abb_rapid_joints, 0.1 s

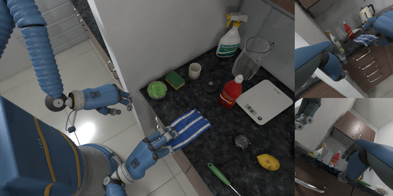R joints 76 57 55 134 -55 96 -66, 624 -259 36, 93 0 -37, 37 0 93, 73, tips 27 25 198, 42 125 200, 11 124 200, -18 65 106. L joints 128 10 54 140 44 76 -45, 517 -5 35, 31 -4 -95, -94 14 -31, 34, tips 26 -45 198, 42 -105 200, 11 -104 199, -19 -64 106. Torso joints 136. Camera 488 -458 865, 17 46 -87, 85 -52 -10
T_ROB_R: MoveAbsJ [76.3,56.6,55.4,133.9,-55.1,96.0,-65.7], vmax, fine, tool0;
T_ROB_R: g_MoveTo 73.2;
T_ROB_R: Set_thumb [26.5,25.4,197.7];
T_ROB_R: Set_index [42.0,124.6,200.0];
T_ROB_R: Set_middle [11.2,124.4,199.7];
T_ROB_R: Set_ring [-18.4,65.0,106.4];
T_ROB_L: MoveAbsJ [127.9,9.9,53.8,139.6,43.5,75.8,-44.6], vmax, fine, tool0;
T_ROB_L: g_MoveTo 33.8;
T_ROB_L: Set_thumb [26.4,-44.9,197.8];
T_ROB_L: Set_index [41.9,-104.6,199.8];
T_ROB_L: Set_middle [11.1,-104.5,199.5];
T_ROB_L: Set_ring [-18.6,-64.3,106.1];
Set_torso [135.5];

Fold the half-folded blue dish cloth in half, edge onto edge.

T_ROB_R: MoveAbsJ [76.1,56.4,55.4,133.8,-55.2,96.2,-65.7], vmax, fine, tool0;
T_ROB_R: g_MoveTo 66.4;
T_ROB_R: Set_thumb [26.5,32.4,197.7];
T_ROB_R: Set_index [42.0,118.6,200.0];
T_ROB_R: Set_middle [11.2,119.4,199.7];
T_ROB_R: Set_ring [-18.4,64.9,106.3];
T_ROB_L: Set_thumb [26.2,-44.1,197.9];
T_ROB_L: Set_ring [-18.5,-64.8,105.9];
